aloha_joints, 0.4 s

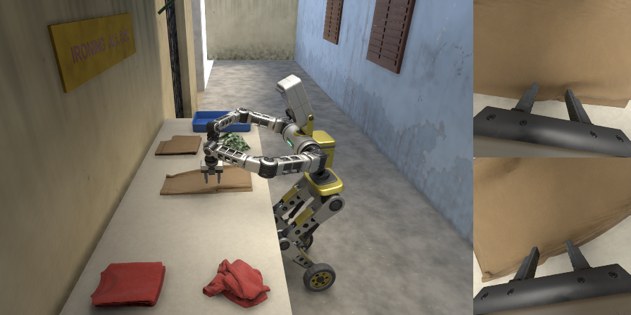R joints 104 26 -97 75 -71 82 -33, 531 -87 60, 3 21 -98, 99 -16 0, 52. L joints 97 22 -87 60 -76 92 -60, 562 108 60, -3 -21 -98, -99 17 -1, 52. Torso joints 232. Base. Camera 703 1547 923, -16 -88 -45, -98 19 -1
[1.700, 0.375, -1.527, 1.041, -1.335, 1.600, -1.052, 0.48, 1.812, 0.445, -1.699, 1.302, -1.239, 1.431, -0.568, 0.48, 0.232, 0.000, 0.000, 0.000]

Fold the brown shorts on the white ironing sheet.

[1.628, 0.376, -1.547, 1.048, -1.367, 1.533, -1.067, 0.48, 1.742, 0.455, -1.727, 1.337, -1.291, 1.352, -0.548, 0.48, 0.232, 0.000, 0.000, 0.000]
